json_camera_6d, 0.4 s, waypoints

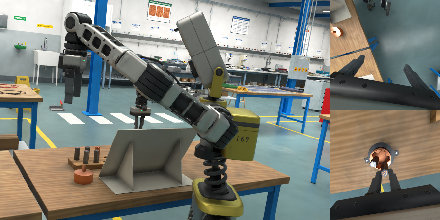R -151 102 2082, -13 97 18, -85 -1 -53, 22. L -272 -42 1080, -12 98 18, 5 19 -98, 110. Base. Camera 637, 12 -98 -18
{"right": {"position": [-0.151, 0.102, 2.082], "rotation": [0.513, 0.223, -0.829, -0.849, -0.012, -0.528], "gripper": 0.022}, "left": {"position": [-0.272, -0.042, 1.080], "rotation": [0.991, 0.111, 0.069, 0.047, 0.188, -0.981], "gripper": 0.110}, "base": [0.000, 0.000, 0.000]}

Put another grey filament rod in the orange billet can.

{"right": {"position": [-0.157, 0.136, 2.089], "rotation": [0.514, 0.227, -0.827, -0.849, -0.004, -0.529], "gripper": 0.000}, "left": {"position": [-0.272, -0.042, 1.080], "rotation": [0.991, 0.111, 0.069, 0.047, 0.189, -0.981], "gripper": 0.110}, "base": [0.000, 0.000, 0.000]}
